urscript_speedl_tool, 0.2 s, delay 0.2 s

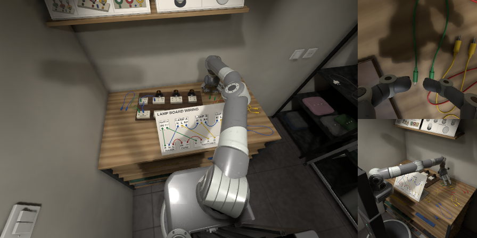R 262 819 841, 14 99 6, 95 -12 -29, 19, tips 0 -22 158, 30 124 158, 0 20 160, -30 124 158. Base. Head -9 55. Camera 876, 0 82 57, 100 0 0

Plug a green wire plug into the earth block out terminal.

speedl(in_tool([-0.032, -0.003, 0.089, 0.00, 0.00, 0.00]), a=5)
rq_move(225)
set_thumb([0.000, 0.000, 0.000])
set_index([0.000, 0.000, 0.000])
set_middle([0.000, 0.000, 0.000])
set_ring([0.000, 0.000, 0.000])
set_base([0.000, 0.000, 0.00])
set_head([0.00, 0.00])
